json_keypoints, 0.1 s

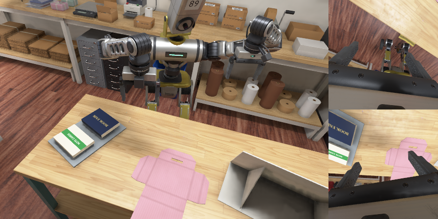R 527 -167 273, 0 0 -100, 0 100 0, 110. L 395 253 305, 0 0 -100, 0 -100 0, 110. Base. Camera 1099 -125 750, -73 7 -68, 2 100 7
{"right": {"points": [526.6, -167.2, 392.9, 526.6, -231.9, 272.8, 526.6, -101.9, 273.0]}, "left": {"points": [395.3, 252.6, 425.3, 395.2, 187.7, 305.2, 395.1, 317.7, 305.3]}, "base": [0.0, 0.0, 0.000]}

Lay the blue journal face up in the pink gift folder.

{"right": {"points": [526.5, -166.6, 393.0, 526.5, -231.6, 273.0, 526.5, -101.6, 273.0]}, "left": {"points": [394.7, 253.7, 425.3, 394.8, 188.7, 305.3, 394.6, 318.7, 305.2]}, "base": [0.0, 0.0, -0.078]}
